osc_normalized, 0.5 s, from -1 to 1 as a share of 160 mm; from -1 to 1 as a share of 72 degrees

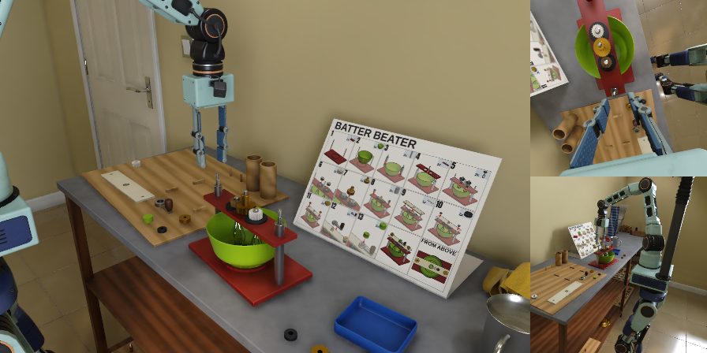R 468 -164 230, 0 2 -100, -100 9 0, 42. Base. Camera -59 -905 559, 63 67 -39, 73 -68 0

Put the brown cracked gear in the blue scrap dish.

[0.014, -0.478, -0.054, -0.002, 0.001, -0.012, 0.40, 0.000, 0.000, 0.000]
